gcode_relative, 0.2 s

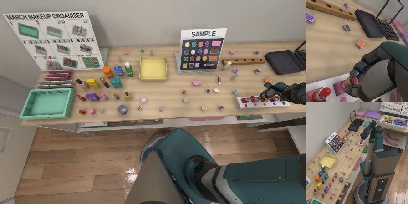R 581 39 82, 0 0 -100, 100 4 0, 15, tips 15 31 124, 21 61 125, 4 61 125. Base. Head 52 69. Camera -25 217 606, 23 28 -93, 78 -62 0

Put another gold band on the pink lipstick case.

G91 G1 X0.0 Y0.3 Z-2.4 A0.0 B0.0 C0.0 S0.5
